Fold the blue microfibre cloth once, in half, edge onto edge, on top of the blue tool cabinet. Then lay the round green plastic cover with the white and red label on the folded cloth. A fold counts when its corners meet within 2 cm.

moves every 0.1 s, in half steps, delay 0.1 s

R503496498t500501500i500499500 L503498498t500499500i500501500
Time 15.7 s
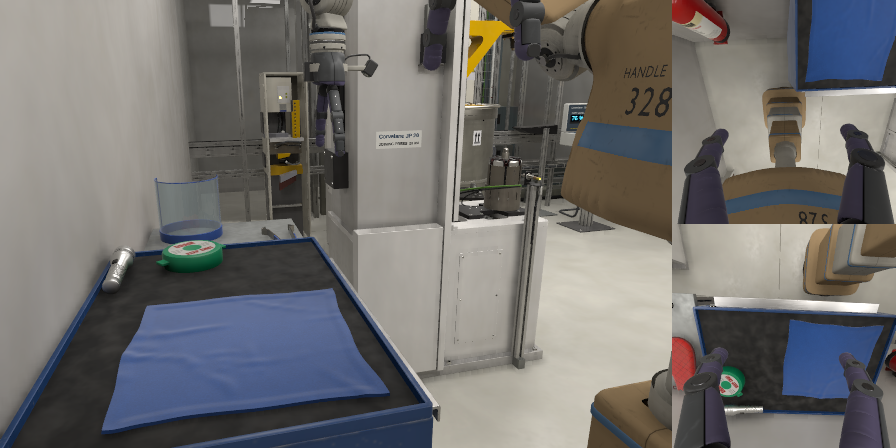C516 R494521459500600500524500403126t500426646i500574647e545437478 L525491354500600500476500597126t500575646i500426647e580425323

R503496498500496500500t500503501i500496501 L502500499502496499500t500497501i500505502
R503496498500490500500t500508503i500488504 L501506502503490498500t500492503i500513504
R503496498500500500500t500505501i500493502 L503498498500500500500t500495501i500507502
Rt500513503i500480504 Lt500487503i500520504
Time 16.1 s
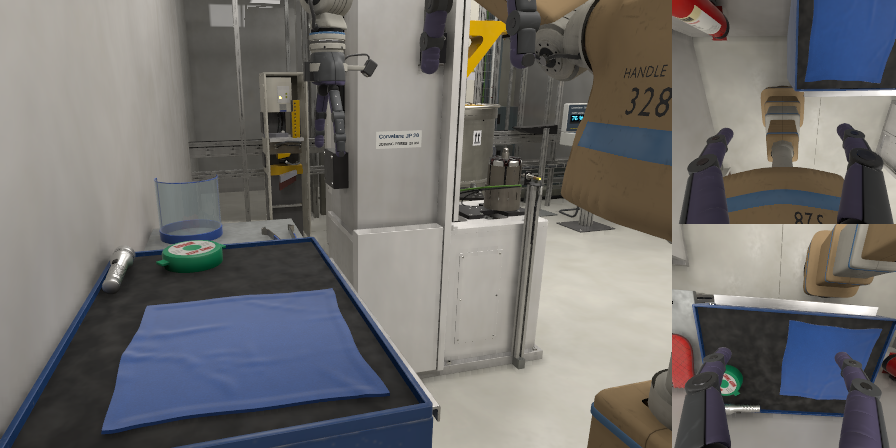C516 R494521458500600500528500404119t500431648i500567649e545437478 L525492354501600501472499596119t500569648i500434649e579425323

Rt500521503i500467503 Lt500478503i500533502
Rt500523502i500464500 Lt500477502i500536500
Rt500517500i500474498 L505498497t500483500i500526498
Rt500480495i500528495 Lt500520496i500471496
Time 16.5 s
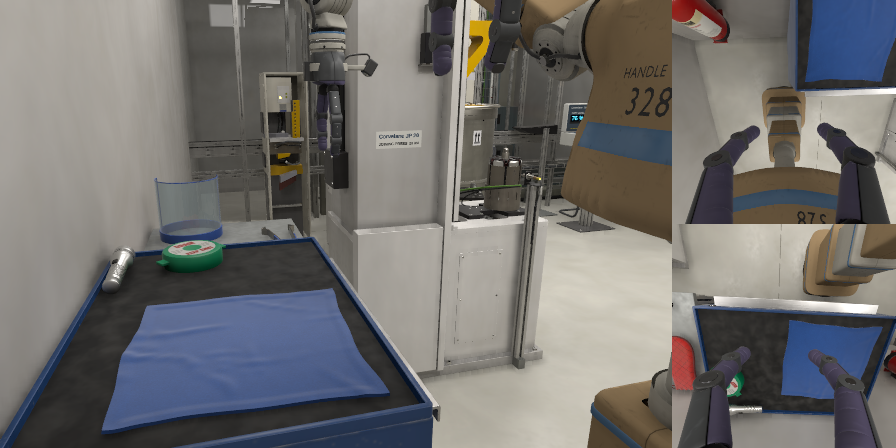C516 R495521459500600500525500403062t500454651i500533651e545437478 L525491354501600500475500597061t500546651i500467651e580425323

Rt500489496i500525496 Lt500512496i500474496
Rt500481496i500532496 Lt500519496i500468496
Rt500487498i500520497 Lt500513497i500481496
Rt500489499 Lt500511499
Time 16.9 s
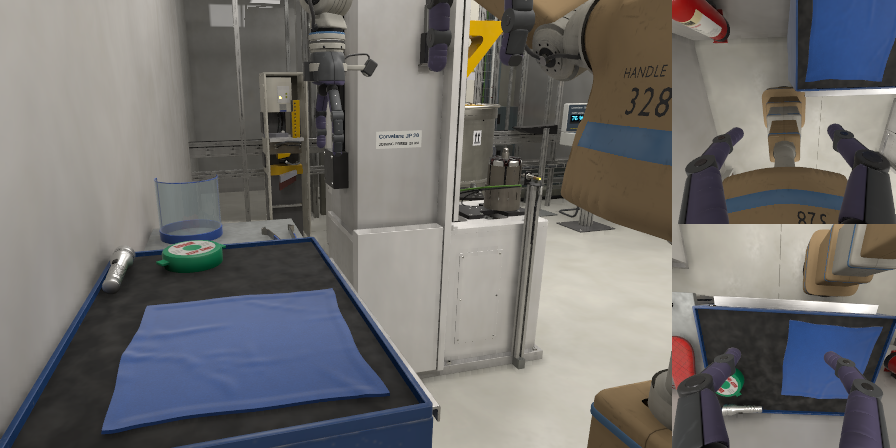C516 R494521458500600500525500403106t500437647i500560648e545437478 L525491354501600500475500597106t500563647i500440648e580425323

Rt500494499 Lt500506499
hold
Rt500500499 Lt500499500i500499500
Rt500506500i500496499 Lt500494500i500505500
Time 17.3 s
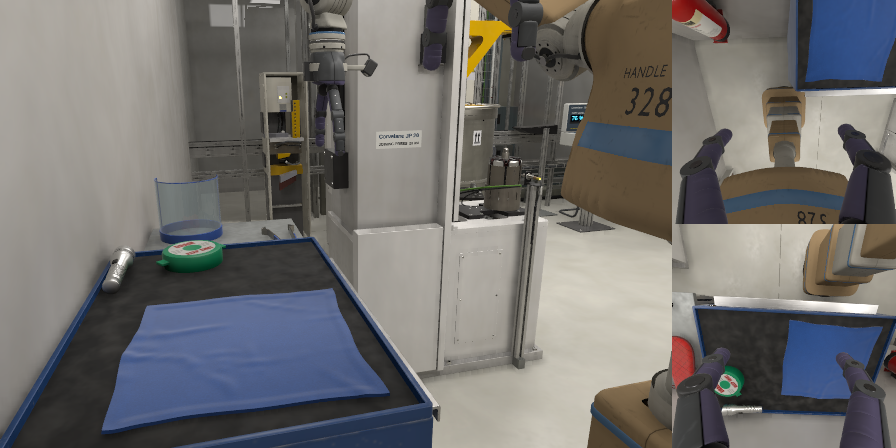C516 R494521458500600500525500403125t500429646i500570647e545437478 L525491354501600500475500597125t500572646i500430646e580425323

R502498496500494500500t500514501i500489500 L502502496503498501500t500486500i500513500
R501498494500488500500i500489500 L500508496504494502500
R501498494500484500500t500508500i500488500 L498512497507490503500t500492500i500512500
R500498493501482502500t500504500i500489500 L497514499508486502500t500495500i500512500
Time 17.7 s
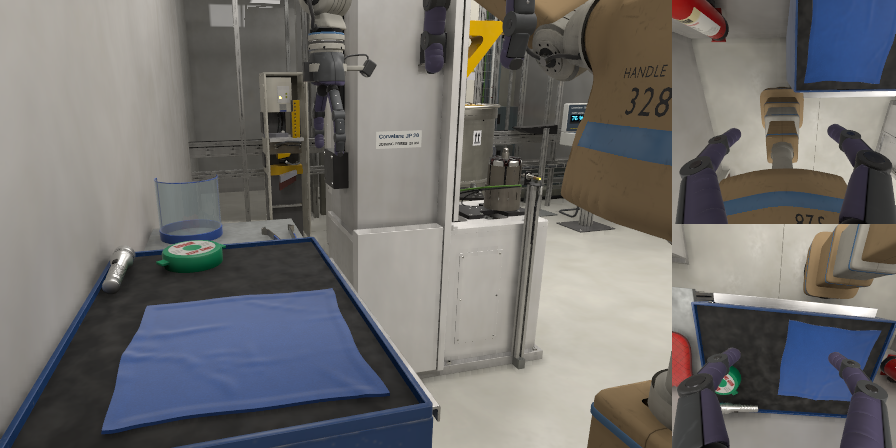C516 R494521458500600500530500405101t500441647i500559647e545437477 L524492354500600502472498596099t500558646i500442646e579425321

R500498493501478502500t500504500i500489500 L497516502511482502500t500496500i500512500
R500498493500474500500t500505500i500489500 L495520503511480502500t500495500i500512500
R500498493500472500500t500507500i500488500 L492520505513478501500t500493500i500512500
R499496491500472500500t500508500i500488500 L490520507513474501500t500491500i500512500
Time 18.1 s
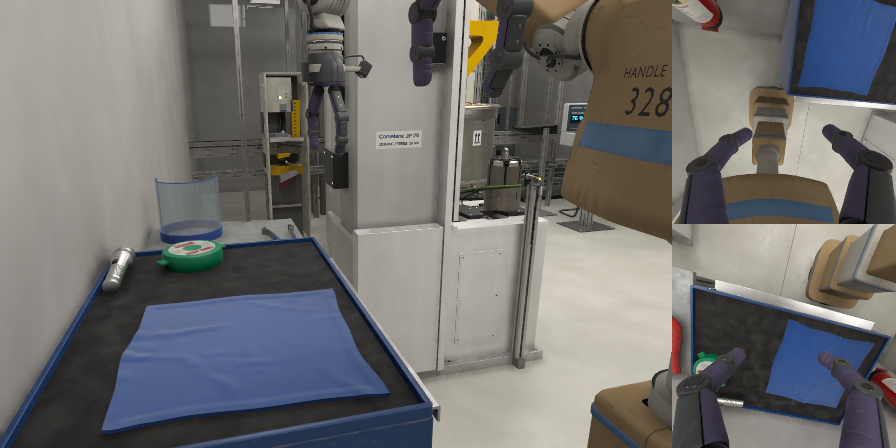C516 R493521457500600500546500411082t500447646i500546647e544436476 L523496355498600509460491591079t500552646i500457647e575426315

R501496490500470500500t500508500i500488500 L489520509514472500500t500491500i500512500
R501496490500468500500t500508500i500488500e491504494 L489522512513470499500t500492500i500511500
R499498491500466500500t500508500i500495500e490510499 L490524514515468497500t500492500i500505500
R499498491500466500500t500508500i500495500e491508497 L489524516515468497500t500489500i500504500
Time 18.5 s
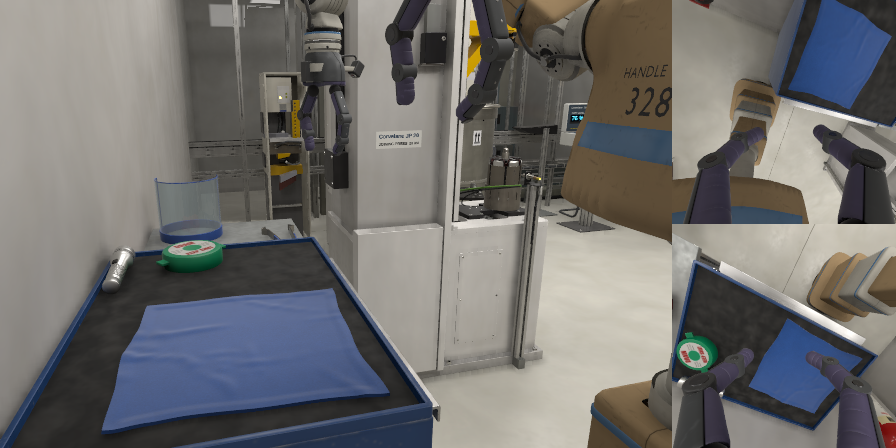C516 R493521455500600500564500424058t500458647i500532647e544435475 L519501358496598518442483580054t500541646i500470647e570430309

R499498491500464500500t500511500i500496500 L488524518515466497500t500488500
R498496489500464500500t500503499i500496499 L488524518516464495500t500498500i500506499
R498496489498464501500t500511497i500482495 L488524518517464494500t500490497i500519494
R499498491498462501500t500503499i500496499e489508498 L488524518517462494500t500495499i500505499
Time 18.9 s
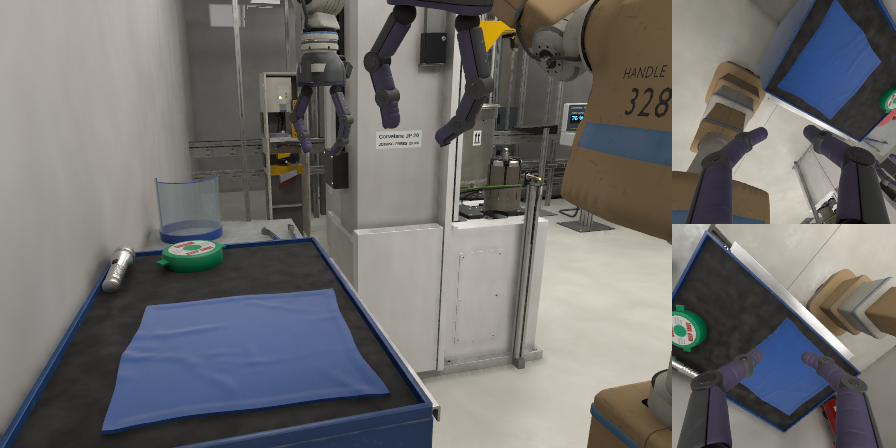C516 R491521454500600500584499445039t500468645i500524646e542436473 L516508363494596528422477558035t500530646i500478645e563438304

R499498491501462502500t500514497i500484495e489510498 L486522519516462492500t500486497i500513496
R499498491501464502500t500501501i500508502 L484520520515464490500t500502501i500489503
R500498488500464500500 L485518517515464490500
R501498490500464500500i500511503 L488516515515464490500t500506502i500489503
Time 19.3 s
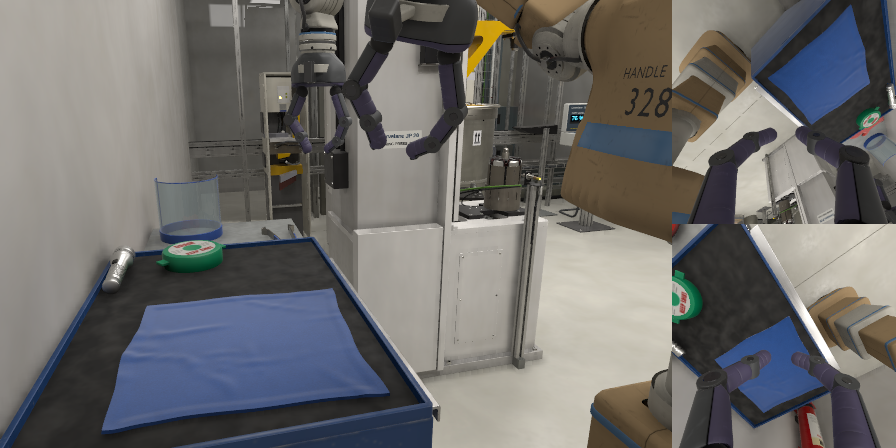C516 R490521452500600500594500466027t500476645i500519645e541437473 L512512367492593536409478536026t500524645i500481645e560443302

R501498490500466500500t500498501e487508494 L490516514514464489500
R499498491500466500500e488510496 L490516514514466489500
R500500493500468500500 L488518515514468489500i500499500
R500498493500470500500 L489518512512470490500
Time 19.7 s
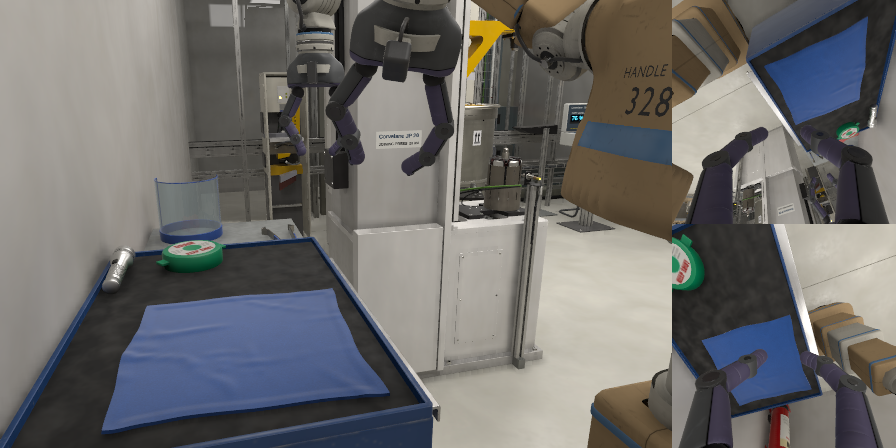C516 R490522451500600500600500491038t500472646i500527646e540437472 L509516370490590542402484510037t500527646i500474647e556449300

R502496492500472500500e491504494 L491516508511472488500
R502496492501472502500 L493516507511472488500
R502498492500476500500e491510497 L493514507510476489500
R503498493500478500500 L494514506506478491500
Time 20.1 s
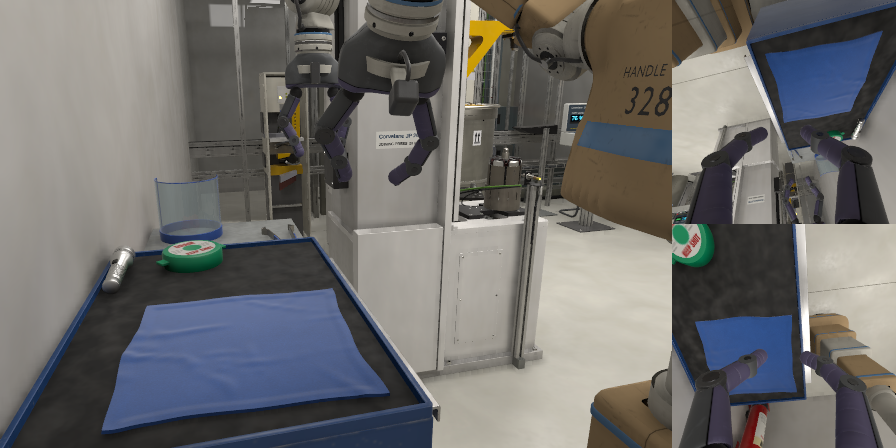C516 R489522449500600500599500513038t500472646i500527646e539437471 L506520373488587547401494487038t500527646i500473647e553457300

R502498496500482500500 L496512505505482492500
R501498494500486500500 L499508503505484492500
R504498495500492500500 L502502499504490495500
hold
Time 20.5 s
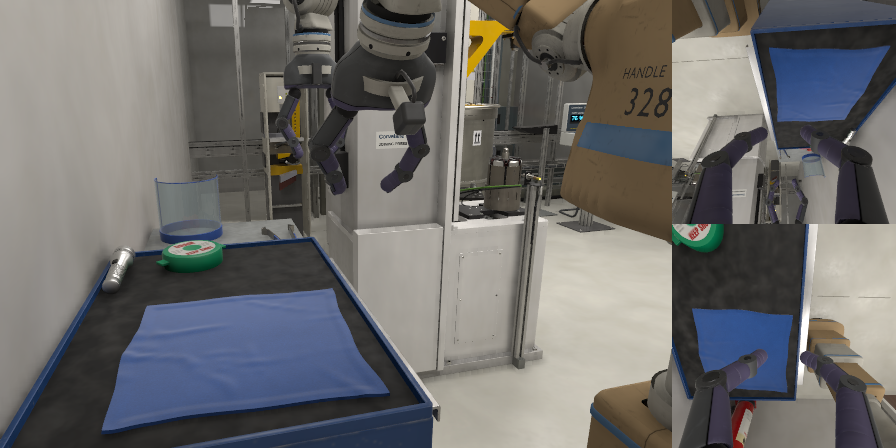C516 R489522449501600500597499523038t500472646i500527646e539438470 L504522374488587549403500476038t500527646i500473647e552459300

L503498498500500500500
hold
hold
hold
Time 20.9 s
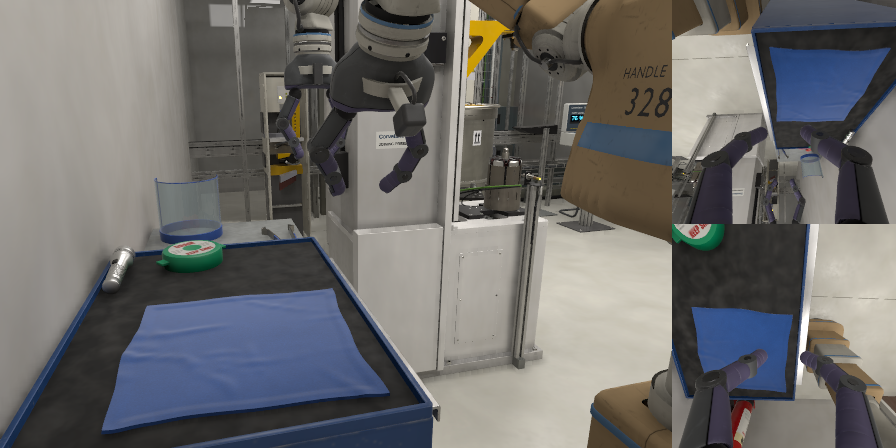C516 R489522449500600500597500524038t500472646i500527646e539438471 L504522374488587549403500476038t500527646i500473647e552459300

hold
R505496497 L507496496
R507494496 L509496496
L508496497
hold
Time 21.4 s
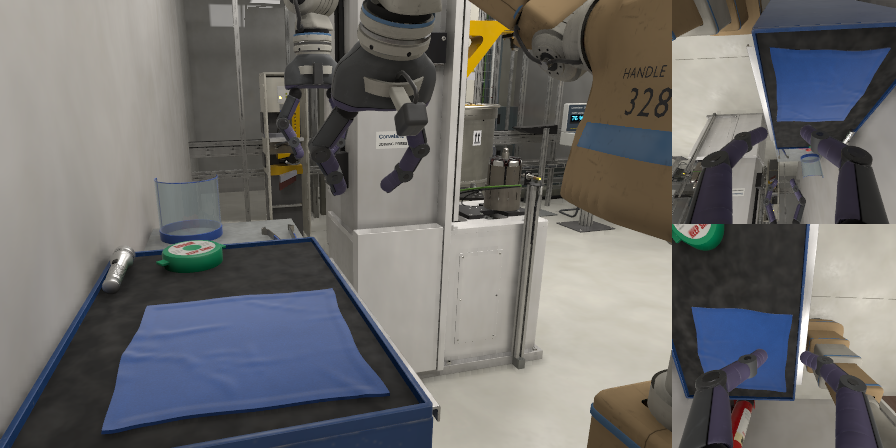C516 R489522448501600500597500524038t500472646i500527646e539437471 L505522374488587549403500476038t500527646i500473647e552459300

hold
hold
R502502496 L504502500
R502510496e498508489 L504512500e497520507
R503522498e501518487 L504524500e497534507
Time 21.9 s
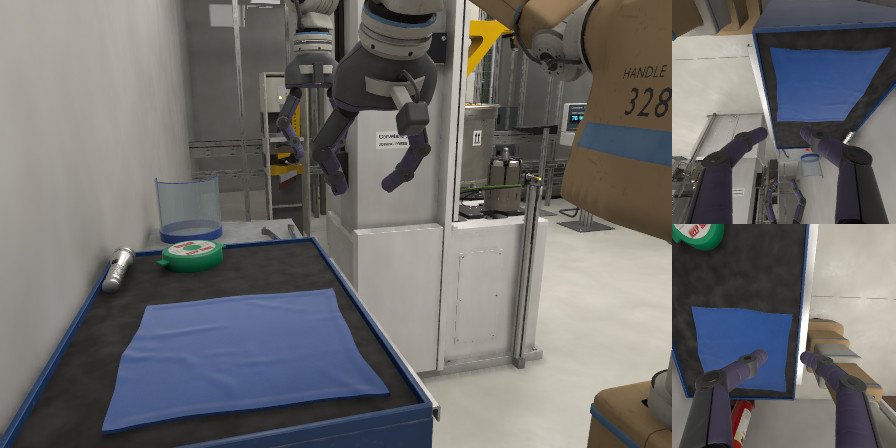C516 R489522448501600500597500523038t500472646i500527646e539438470 L505522374488587549403500476038t500527646i500473647e552461300

R504534500e503528486 L505534497e497546507
R502542499e500534488 L503540498e498550504
R503550498e496540491 L503552498e495556503
R503546498e497540492 L503548498e496552505
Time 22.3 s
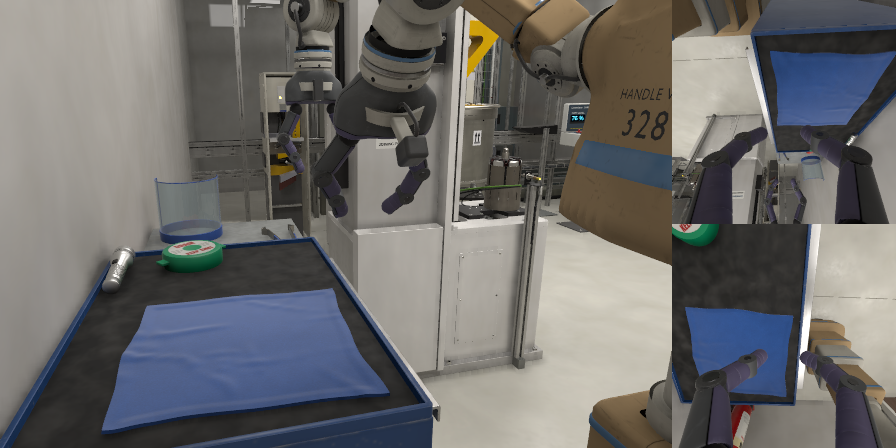C516 R489531448501600500597500523038t500472646i500527646e540444469 L505531374488587549403500476038t500527646i500473647e552471300

R504540500e498540494 L505542497e498548504
R503536498e498540494 L506536498e499544506
R503540498e497542492 L506540498e499546506
R503542498e497542492 L503542498e499548506
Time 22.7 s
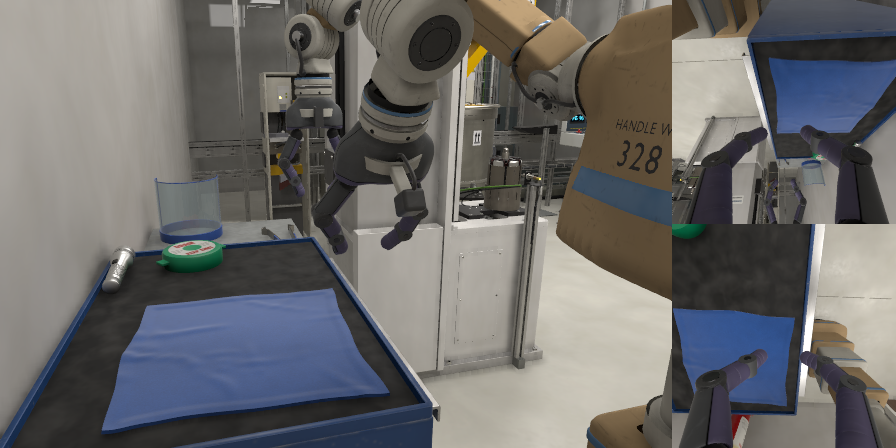C516 R489539448500600500597500523038t500472646i500527646e540450468 L505539374488587549403500476038t500527646i500473647e551478299

R503542498e496542493 L503544498e499548506
R503538498e497540495 L503538498e499546506
R503536498e497540495 L503536498e499544506
R504538500e495544496 L503540498e498546504
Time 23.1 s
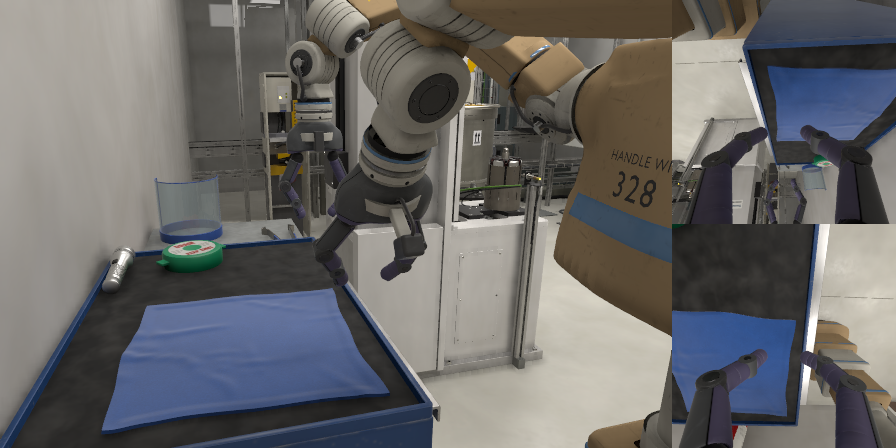C516 R489548448501600500597500524038t500472646i500527646e540459467 L505549374488587549403500476038t500527646i500473647e551488299

R504538500e495544496 L504540500e498544504
R503540498e495544496 L504540500e498546504
R503538498e495544496 L503538498e498546504
R503538498e495544496 L503540498e498546504
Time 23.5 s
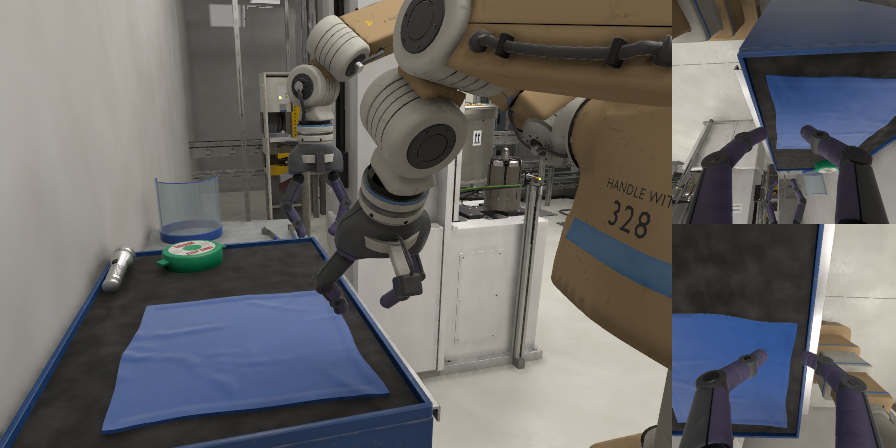C516 R489558448501600500597500524038t500472646i500527646e540469467 L505558374488587549403500476038t500527646i500473647e551499299

R503540498e495546496 L505542497e498548504
R502540499e495544496 L503540498e498546504
R503540501e495544496 L503540498e498548504
R503538498e495542496 L504538500e496546505
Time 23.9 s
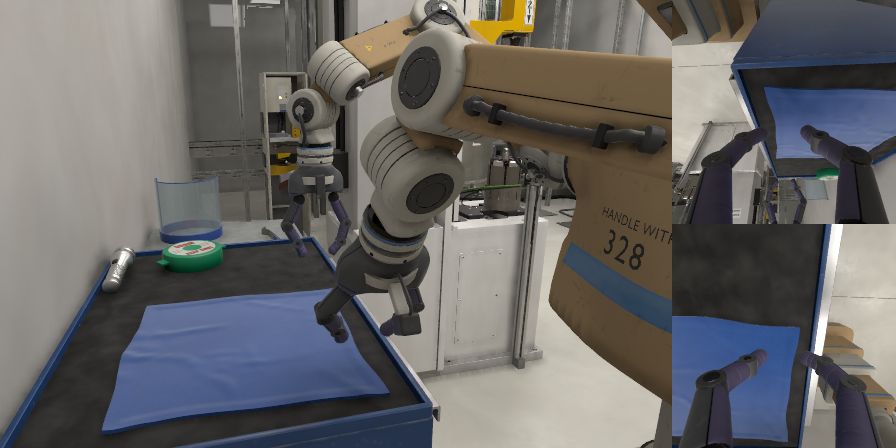C516 R489567448500600500597500524038t500472646i500527646e540478467 L505567374488587549403500476038t500527646i500473647e550509299

R503536498e497540495 L504536500e498544504
R503528498e500538496 L503530498e498540504
R503518498e500532496 L503520498e499532506
R503506498e498518497 Le499518506
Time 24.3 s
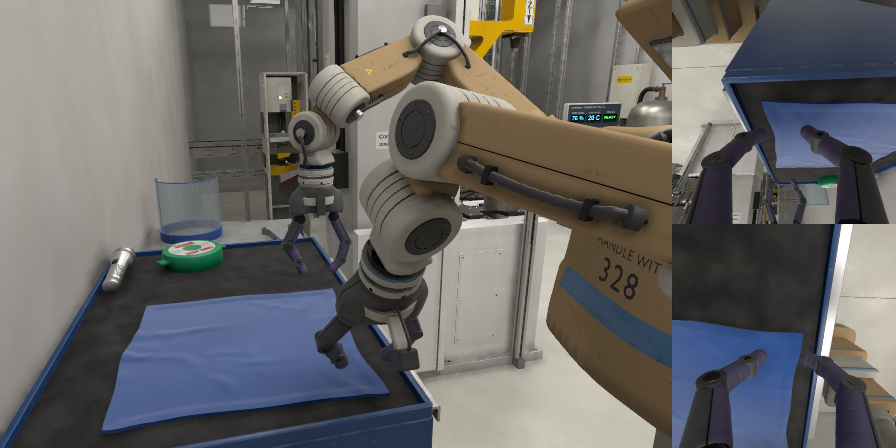C516 R489575448500600500597500524038t500472646i500527646e541485467 L505575374488587549403500476038t500527646i500473647e550517299

Re497506495
hold
hold
L503500498
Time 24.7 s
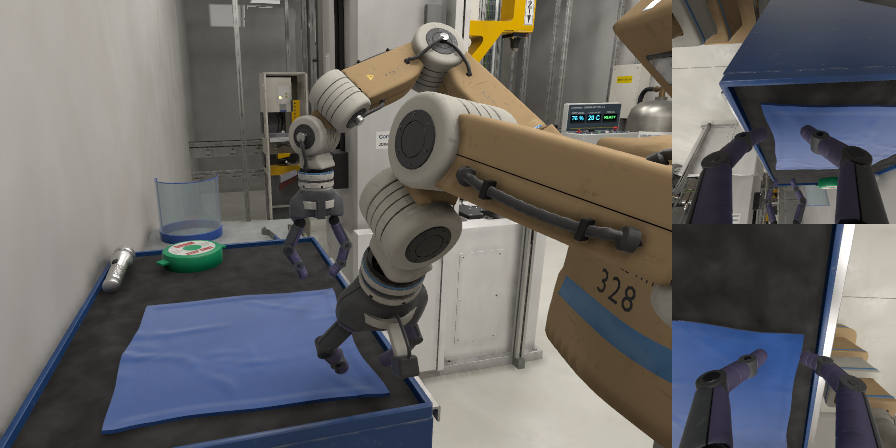C516 R489575448500600500597500524038t500472646i500527646e541486467 L505575374488587549403500476038t500527646i500473647e550518299

R502502499 L504504500
R502504499501498502500 L504506502
R501504497 L502508503
R501504497 L502510503
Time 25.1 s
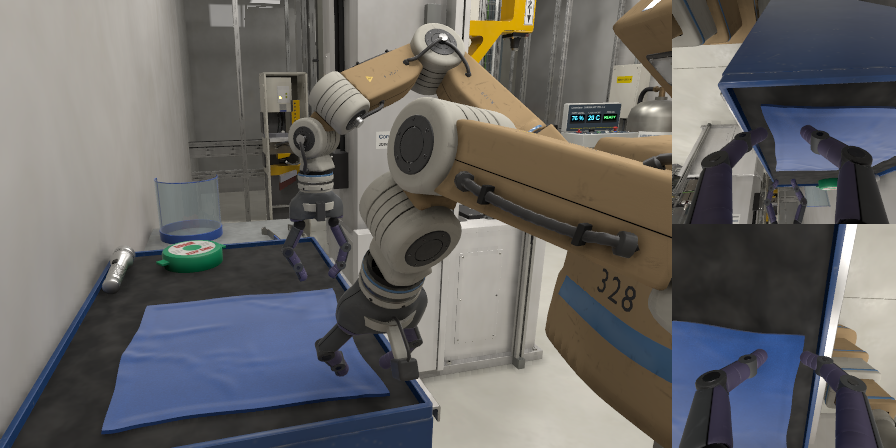C516 R489576448500600500597500524038t500472646i500527646e540486467 L505576375488587549403500476038t500527646i500473647e549518300

R501506497e488514503 L501510502
R502508499e487516506 L501510502
R503508498e487516506 L501508502
R503508498e489512502 L502508503
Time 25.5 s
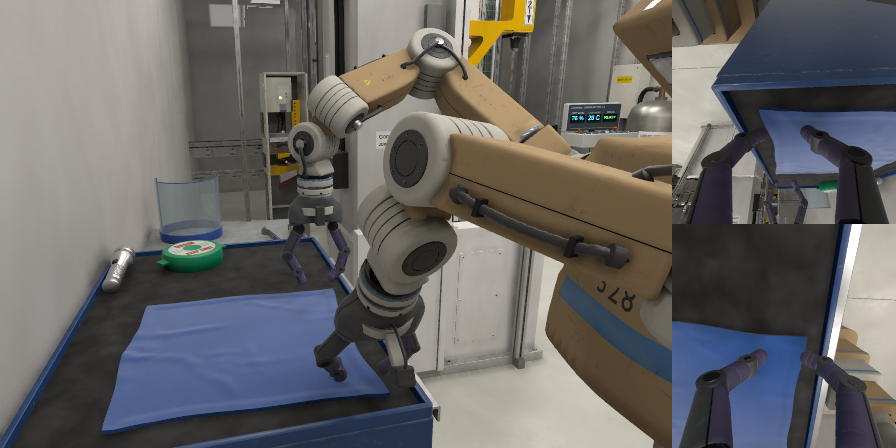C516 R488578448500600500597500524038t500472646i500527646e539488468 L504579376488587549403500476038t500527646i500473647e549520301

R503508498e489514502 L502510503
R502508499e488514503 L504510502
R502508499e488516503 L504510500
R503508498e489514505 L503508498
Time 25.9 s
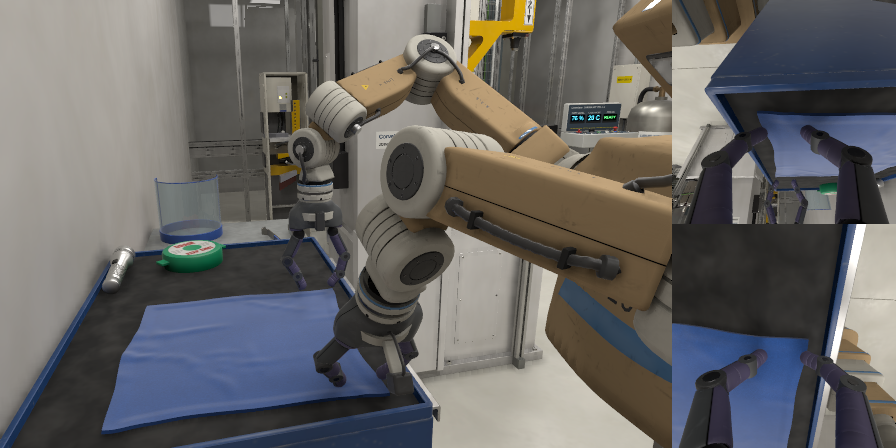C516 R488580448500600500597500524038t500472646i500527646e538491470 L504582376488587549403500476038t500527646i500473647e549522301

R505508497e489516505 L503508498
R503506498e491514504 L503504498
R503506498e489514502 L503504498
R504506500e491514504 L503504498
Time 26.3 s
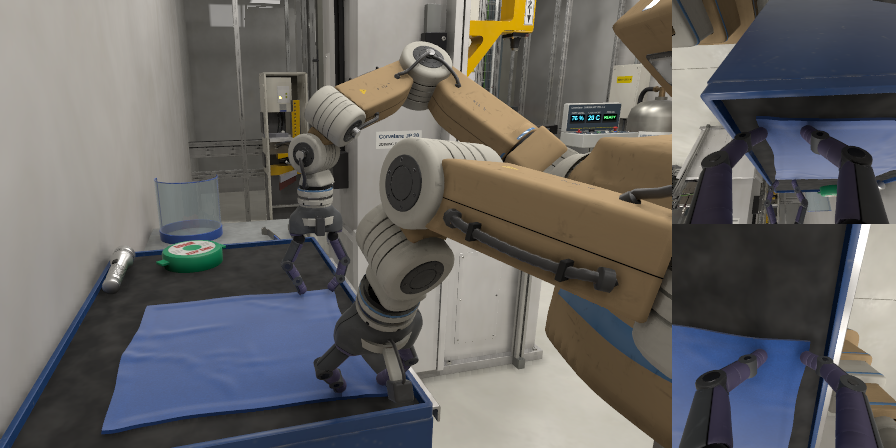C516 R488582448500600500597500524038t500472646i500527646e537493471 L504583376488587549403500476038t500527646i500473647e548523301

R504504500e491514504 L503504498
R503504501e492514503 L503504498
R503496498e497500495 L503498498
hold
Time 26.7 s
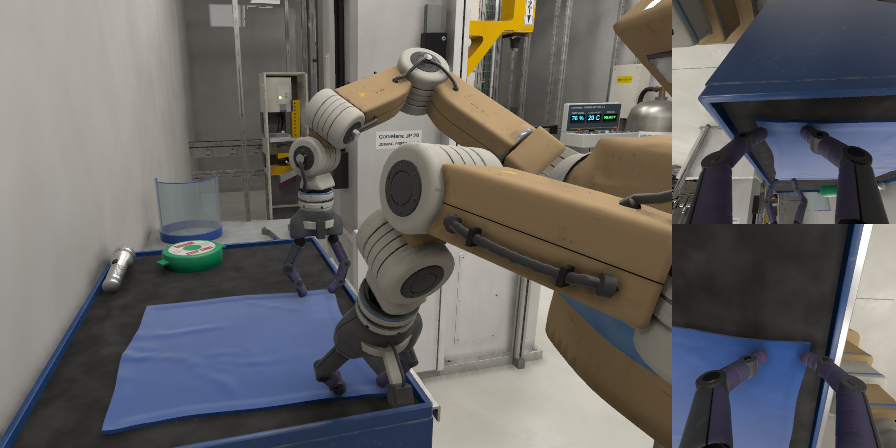C516 R488583448500600500597500524037t500472646i500526646e536495473 L504584376488586549403500476037t500527646i500473646e548523301

Lt500501500
R503498501
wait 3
R503500498
R503502498 L503502498
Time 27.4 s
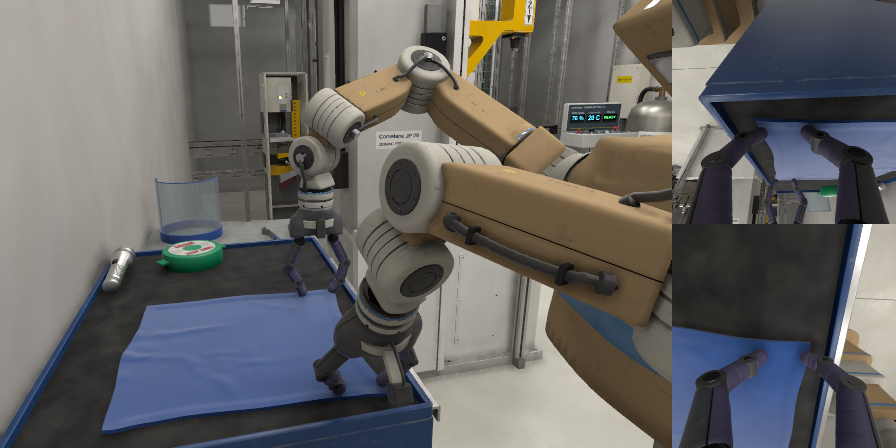C516 R488583448500600500597500524038t500472646i500527646e536494472 L504584376488587549403500476038t500527646i500473646e548523301

R503502498
R502502499i500501501 Lt500501501i500500501
L502502499
L502504499
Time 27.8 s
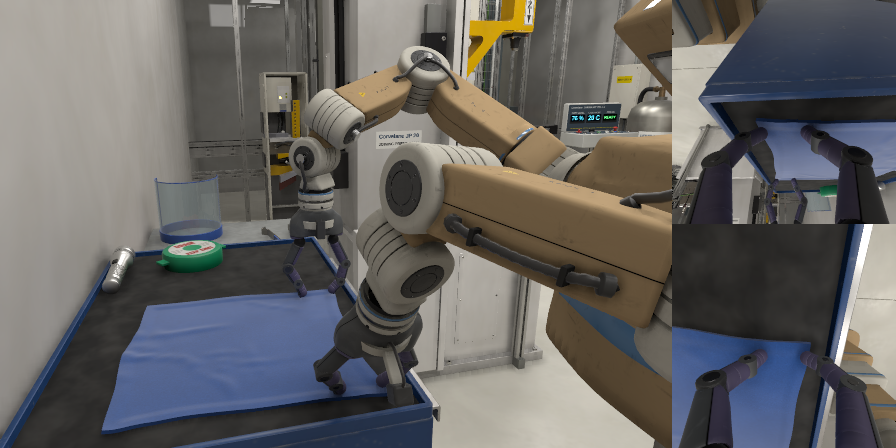C516 R488583448500600500597500524038t500473646i500527647e536494472 L504584376488586549403500476037t500527646i500473647e548523301

hold
R504504500t500501500i500499500 Lt500499500i500502500
Rt500508498i500488497 L503502498t500494499i500510498
R503502498t500515496i500478493 Lt500488497i500517495
Rt500519493i500472489 Lt500486496i500520494
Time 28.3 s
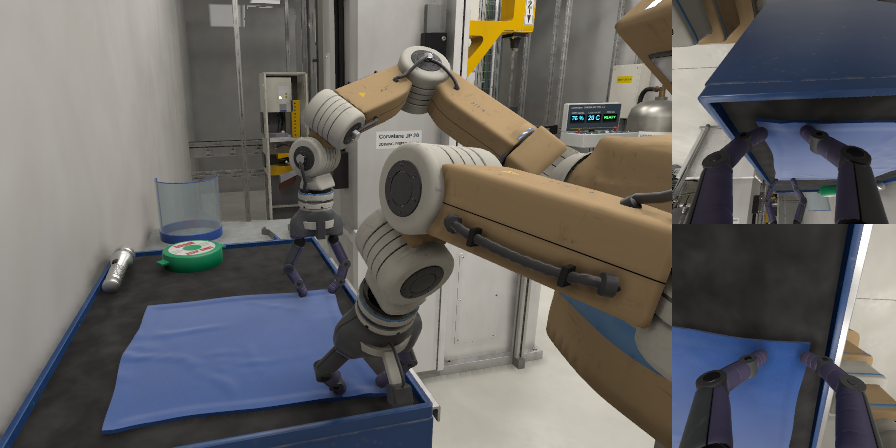C516 R488584448500600500597500524027t500477645i500521645e536495472 L504584376488586549403500476029t500524646i500478646e548523301

Rt500514496i500481493 L504502500i500512496
R504498500t500505500i500495500 Lt500496500i500503500
R504498500t500502501i500500502 L506500498t500500501i500498502
R504500500t500501501i500501502 L503502498t500501502i500496503
